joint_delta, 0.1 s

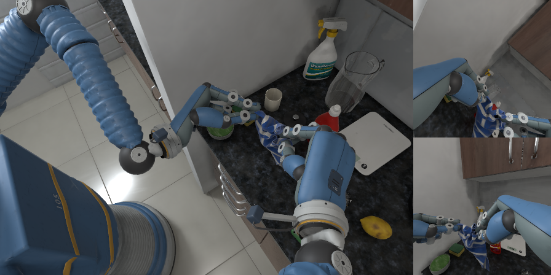R joints 151 35 6 95 -118 35 100, 770 -275 283, 17 69 -70, 88 21 42, 0, tips 25 63 198, 42 80 200, 11 82 200, -18 69 90. L joints 122 -1 68 104 43 93 19, 742 -153 288, 83 -50 -26, -52 -86 -1, 0, tips 24 -64 198, 42 -77 199, 12 -79 197, -18 -69 90. Torso joints 134. Camera 488 -458 865, 17 46 -87, 85 -52 -10

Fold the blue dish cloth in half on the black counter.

R519469505485468499451500t505535486i495484493m498483491r500500500 L492511489517481484506500t507464486i496512495m498510495r500500500
